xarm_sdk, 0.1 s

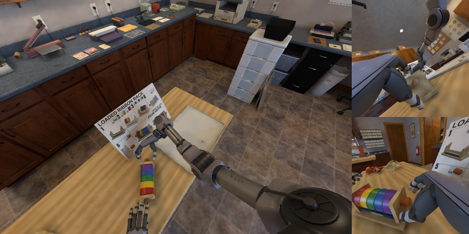R 530 -110 74, -50 50 -70, 59 79 14, 63, tips 15 8 125, 24 86 126, 5 86 126, -14 86 122, -36 87 110. L 322 38 69, 64 -56 -53, -40 35 -85, 82, tips 15 2 126, 25 -93 128, 5 -96 128, -15 -99 124, -38 -93 107. Base. Head -42 52. Camera 216 -50 806, 46 -41 -79, -67 -74 0
right.set_servo_cartesian([529.7, -110.3, 74.5, 168.7, -44.2, 151.1])
right.set_gripper_position(557)
right.move_thumb(15.1, 8.1, 124.6)
right.move_index(24.1, 86.1, 125.6)
right.move_middle(5.0, 86.0, 125.6)
right.move_ring(-14.3, 86.0, 121.5)
right.move_little(-36.5, 87.1, 109.5)
left.set_servo_cartesian([321.8, 38.0, 69.5, -121.8, 0.1, -131.0])
left.set_gripper_position(727)
left.move_thumb(14.5, 2.3, 125.7)
left.move_index(24.7, -93.3, 127.8)
left.move_middle(5.0, -96.3, 127.9)
left.move_ring(-15.4, -98.9, 123.9)
left.move_little(-37.8, -93.4, 107.4)
base.move(0.0, 0.0, 0.0)
head.move(-42.0, 52.1)

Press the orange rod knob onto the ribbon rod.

right.set_servo_cartesian([535.4, -120.9, 95.4, 168.7, -44.1, 151.0])
right.set_gripper_position(723)
right.move_thumb(15.1, -2.9, 124.6)
right.move_index(25.0, 96.0, 125.6)
right.move_middle(5.0, 96.9, 125.6)
right.move_ring(-15.3, 96.5, 121.5)
right.move_little(-37.9, 94.1, 107.5)
left.set_servo_cartesian([317.4, 48.6, 84.6, -121.8, 0.1, -131.0])
left.set_gripper_position(850)
left.move_thumb(15.3, 12.0, 123.0)
left.move_index(26.1, -105.8, 123.9)
left.move_middle(5.0, -106.4, 124.9)
left.move_ring(-15.8, -105.7, 121.9)
left.move_little(-39.1, -100.6, 103.7)
